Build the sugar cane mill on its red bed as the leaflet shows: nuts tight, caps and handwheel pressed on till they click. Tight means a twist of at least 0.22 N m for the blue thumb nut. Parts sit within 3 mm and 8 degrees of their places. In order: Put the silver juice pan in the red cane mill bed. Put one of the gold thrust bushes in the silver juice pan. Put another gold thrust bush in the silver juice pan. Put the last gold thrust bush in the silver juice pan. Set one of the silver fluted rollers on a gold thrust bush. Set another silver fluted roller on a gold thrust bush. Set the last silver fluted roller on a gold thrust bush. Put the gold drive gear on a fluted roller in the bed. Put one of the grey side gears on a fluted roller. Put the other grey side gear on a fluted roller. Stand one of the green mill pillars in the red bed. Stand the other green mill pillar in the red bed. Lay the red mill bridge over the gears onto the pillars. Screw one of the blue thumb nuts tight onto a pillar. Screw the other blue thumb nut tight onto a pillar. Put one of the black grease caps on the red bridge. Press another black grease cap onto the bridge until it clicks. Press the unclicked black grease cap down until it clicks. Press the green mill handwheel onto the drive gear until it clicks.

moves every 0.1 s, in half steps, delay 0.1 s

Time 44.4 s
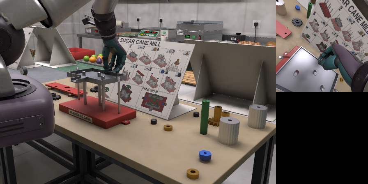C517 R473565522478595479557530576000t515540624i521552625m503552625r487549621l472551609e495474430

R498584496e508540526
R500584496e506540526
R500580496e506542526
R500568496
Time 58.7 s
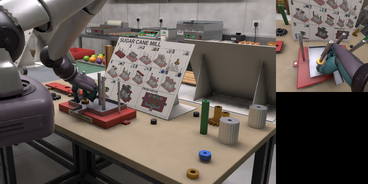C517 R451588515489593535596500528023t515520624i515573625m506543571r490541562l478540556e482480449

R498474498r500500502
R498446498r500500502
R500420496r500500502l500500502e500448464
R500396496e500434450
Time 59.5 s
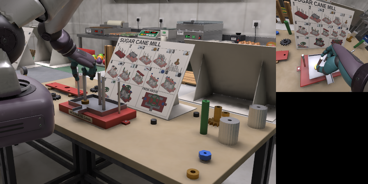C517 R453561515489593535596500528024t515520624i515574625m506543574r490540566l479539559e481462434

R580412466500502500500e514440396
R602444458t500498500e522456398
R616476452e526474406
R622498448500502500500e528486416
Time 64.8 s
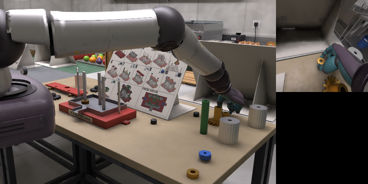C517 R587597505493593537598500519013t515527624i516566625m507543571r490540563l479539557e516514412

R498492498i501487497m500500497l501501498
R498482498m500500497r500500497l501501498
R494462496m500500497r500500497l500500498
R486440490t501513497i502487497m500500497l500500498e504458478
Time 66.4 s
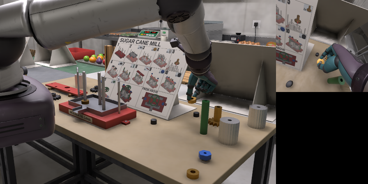C517 R546574486473593526569500572007t515530624i516561625m507545563r490543555l478542551e516498370

R388466510502452502500e502530480
R388466522502452502500e506530502
R388466532500452502500e508524516
R386466540500452500500t503514496i501490497e510520532
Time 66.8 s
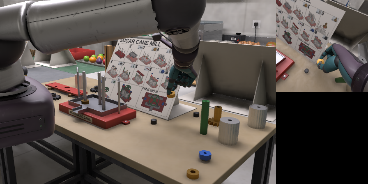C517 R527569487467593517547500588007t515530624i516561625m507545563r490543555l478542551e517502369

R386466544500452500500e512522548
R384466546500452500500e512520558
R386464548500454502500
R386466548500454502500
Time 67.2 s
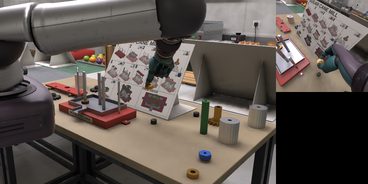C517 R508563495464593507520500598008t516530624i515561625m507545563r490543555l478542551e518504377

R386466548500454500500
R386466548500452500500e502512584
R386464548500452500500e498512592
R386466546500454502500t503513497e494514596
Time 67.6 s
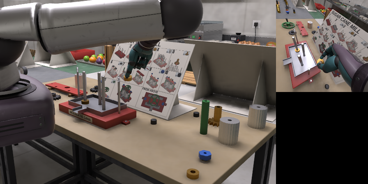C517 R489558503463593497493501600008t516530624i515561625m507545563r490543555l478542551e519506391

R392468544500456502500t503509498i501494498e490510594
R402476538500462500500t502508498i501496499r500500501e486508590
R424488530500470500500i501495499
R448504518500480500500t500505498i500498499m500500501r500499501l500500501
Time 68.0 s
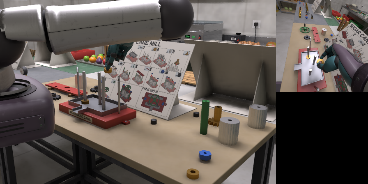C517 R471553510464593487468501595008t517530624i516562625m507545563r490543556l478542551e517507406

R472510508502488502500t500504499i500497499m500500502r500499502l500499502
R488510502m500500503r500499502
Rt500505499i501495499
R498500498500500500500t500506499
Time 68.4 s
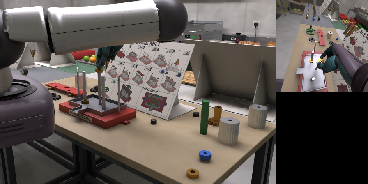C517 R466555512465592485462500592008t517531624i515563625m507545565r490542558l478541553e517509409

Ri501494499l501500500
hold
Rm500500499
hold
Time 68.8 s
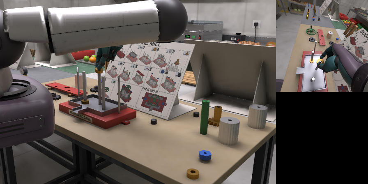C517 R466555512465592485462500592008t516530625i516562625m507544566r490542558l479541553e516509409

R500498496t500505499i500496499m500499500l500500501
Ri500497499m500499502r500500501
hold
Rr500500501l500500501
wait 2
R500498500498500498500
R498498502496500496500
R496500504494500494500
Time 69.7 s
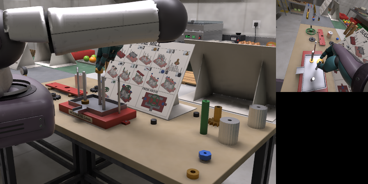C517 R466555512466593484462502592007t516531625i515562625m507544567r490542560l478541554e516508409

R494502504494500494500
R496508502496500494500
R498516500t499504499i500496499m500500501r500499501
R498528498
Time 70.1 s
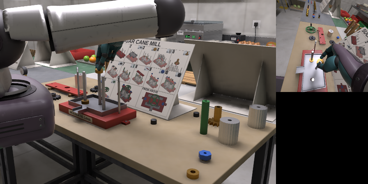C517 R466556513469593481462506592008t517530625i515562625m507544567r490542560l478541554e515506412

R498538498500500500500
R498552498e504534500
R500568498
R500580498
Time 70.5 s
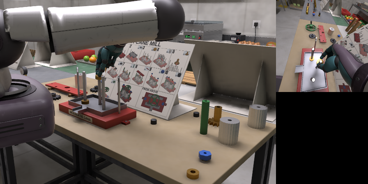C517 R466564513469593481462506592006t516531625i516560625m507543568r490541561l478541554e516510412

R500586498t499501500i500502501m499500506r500499506l501498505
R498584498t499501500e500546506
R500482498t499502500e500490498
Re500476498
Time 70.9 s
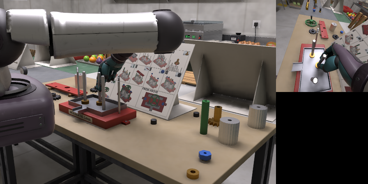C517 R466577513468593481462506592007t515530625i516561626m506543573r490540566l479539559e516517413

Rm500500501
Rt500504499
R498496498
R498492498t500496499i499508500
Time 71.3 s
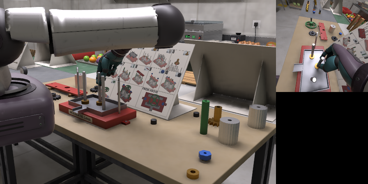C517 R466570513469593481462506592007t514531625i516562626m506543574r490540566l479539559e516512412

R498476498t500489499i499512500
R498454498t500488499
R500424496t501492500e498466498
R502400492t501498501e498456492
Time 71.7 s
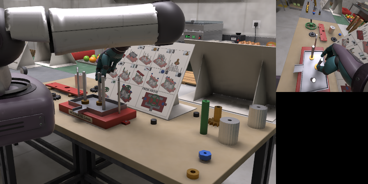C517 R466563513469593481462506592024t514520624i515573626m506543574r490540566l479539559e516509412

R510386480e500452480
R518390466500504500500t500498500i500503500e502450466
R530416450500516500500
R538448436500528502500
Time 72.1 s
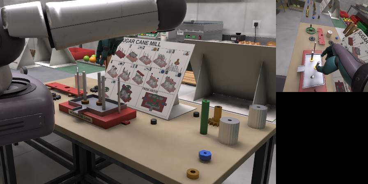C517 R468546509468593482464505593026t515518624i515576626m506543574r490540566l479539559e516501407

R546480424500540502500
R552500412500544502500e506470372
R558520402502546500500e498476362
R562534396502546500500e490482356
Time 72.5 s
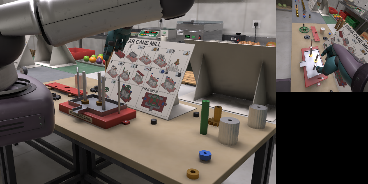C517 R477544496464593491488505599028t515517624i515576626m506543574r490540566l479539559e517495386

R564542392502548500500e478482356
R566544392500548502500e468478360
R564542392502548502500e458480366
R564542392500548500500e450476374
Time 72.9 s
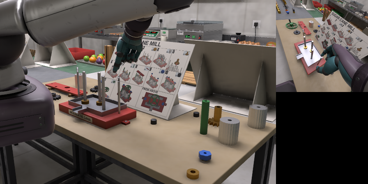C517 R488551478463593502516504599028t515517624i515576626m506543574r490540566l479539559e512491362

R564544392502548500500
R564544392500548500500
R564544392502546500500e432474402
R562542392500546498500e430472412
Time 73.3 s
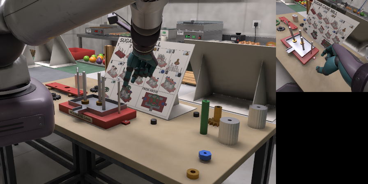C517 R499559460465593514543503590028t515517624i515576626m506543574r490540566l479539559e502487342

R562544392500546498500
R562544392500548498500
R562544394502548500500e430464448
R562542394502548500500e436466460
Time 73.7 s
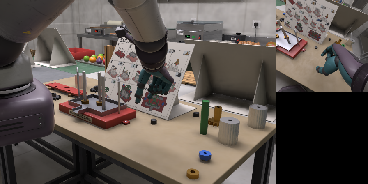C517 R510567443471593523566502575028t515517624i515576626m506543574r490540566l479539559e490481331

R562542394502548498500e442470466
R562542394500546498500e450482468
R562544394500546498500e452508454
R562544392500544498500e454540444
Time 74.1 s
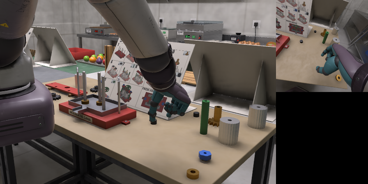C517 R521574425479593531584501554028t515517624i515576626m506543574r490540566l479539559e481479324

R564546392500542498500e454560438
R562548396500540498500e454572438
R554548408500538500500e456590440
R542544428500536500500e460598446
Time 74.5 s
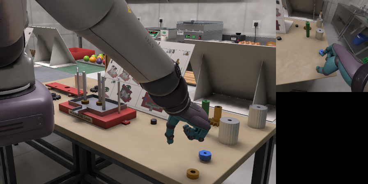C517 R532582408487592536595501533028t515517624i515576626m506543574r490540566l479539559e473490314

R528536452500530498500e468590456
R516528472500522498500e480572474
Re490544488
R502508496
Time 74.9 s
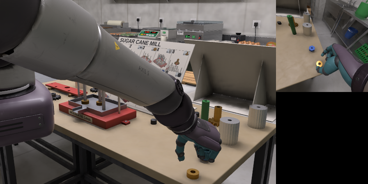C517 R536588401493592538598500519028t515517624i515576626m506543574r490540566l479539559e469502308

hold
hold
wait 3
R496500504
hold
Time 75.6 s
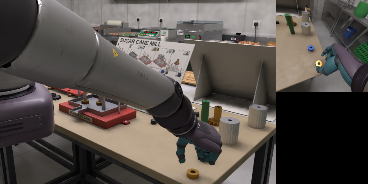C517 R536588401493592537598500518028t515517624i515576626m506543574r490540566l479539559e468503308

hold
R498500502
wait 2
R498520500
R500538500498498500500
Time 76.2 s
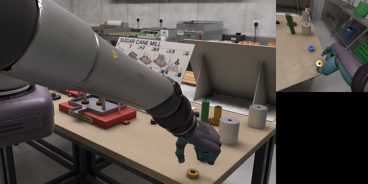C517 R536588401493592537598500518028t515517624i515576626m506543574r490540566l479539559e468504308

R500550500
R500544500t500506500i500493500
R498530502t500512500i500487500
Rt500512500i500487500
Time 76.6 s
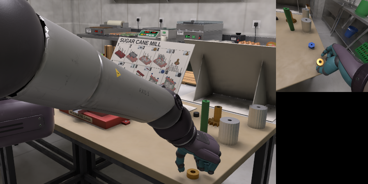C517 R536596401492593537598500519023t515520624i515573626m506543574r490540566l479539559e469512307

Rt500510500i500493499
Rt500500499i500495499
Rt501505498i502490497m500500498r500500498l500501499
Rt501511497i502485496m500500497r500500497l500500497
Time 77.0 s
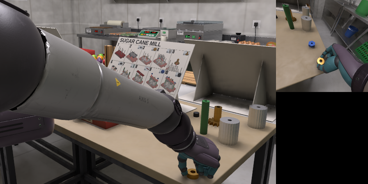C517 R536597401493593537598500519014t515525624i515565626m506543574r490540566l479539559e469513307

Rt501515496i502485495m500500497l501500497
R498500500i502486496m500500497r500500497l501500497
R496492502t501516496m500500497r500500497l501501497
R494480508t501515496m500500497r500500497
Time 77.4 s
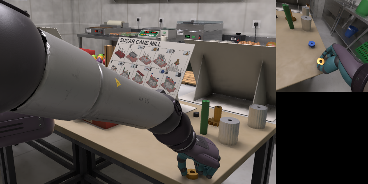C517 R536597401492593537598500519013t515526624i515564625m506544570r490540562l479539555e469513307

R484464522500502500500m500500497r500500497l500500498
R470450542500504500500m500500497r500500497l500500498
R454440566
R440438586500504500500m500500497r500501498l500501498
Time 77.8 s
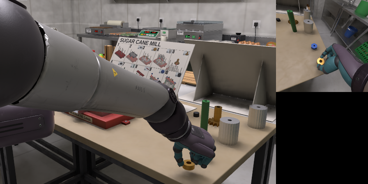C517 R532590407493593537598500518013t515526624i516565626m506544566r491540559l479540553e470512308

R430440600500504500500
R426446606500504500500
R426448608500504498500m500501498r499501499l500501499
R426450608500504500500
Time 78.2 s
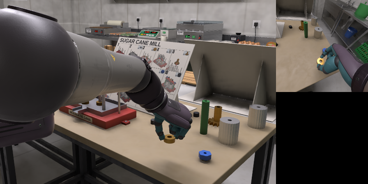C517 R521580424494593537599500515013t515526624i516565626m506544564r490541557l479541551e480517313

R424450608500506500500
R424450608500506500500t502514497r500501499
R424450608
R424448608500504500500
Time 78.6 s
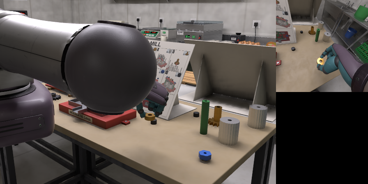C517 R508572442495593537599500512014t515526624i516564626m506545563r490542556l478541551e500519331

R424448608500504500500e604494676
R422448608500506500500
R422450608500506500500
R422450608
